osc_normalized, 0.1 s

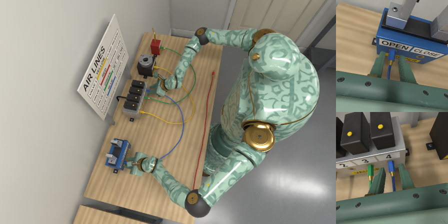R 593 -71 63, 74 1 -67, 3 -100 2, 30. L 591 390 63, 76 1 -65, 2 -100 1, 30. Base. Camera 300 517 1147, 13 -39 -91, -97 -24 -4

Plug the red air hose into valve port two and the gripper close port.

[-0.096, -0.040, 0.052, 0.000, 0.001, -0.048, 0.45, -0.091, 0.003, 0.055, -0.001, 0.001, 0.049, 0.45, 0.000, 0.000, 0.000]
